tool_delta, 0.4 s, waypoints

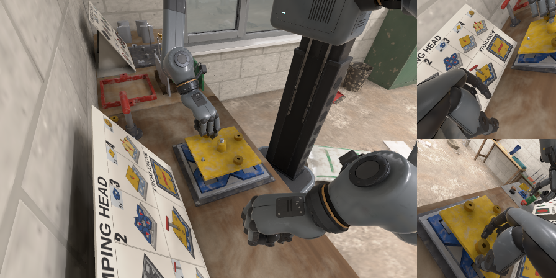R 1 460 551, -1 100 0, 66 0 -76, 18, tips 17 22 123, 26 70 125, 6 44 75, -13 40 66. L 114 409 203, 0 100 0, 97 0 -24, 24, tips 17 -19 124, 26 -74 125, 6 -44 75, -13 -41 66. Camera 1324, 2 66 75, 100 -2 0

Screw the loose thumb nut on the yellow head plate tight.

R501503499500500402501t500500500i500500500m500500500r500500499 L500500500500500500501t500500500i500500500m500500500r500500500
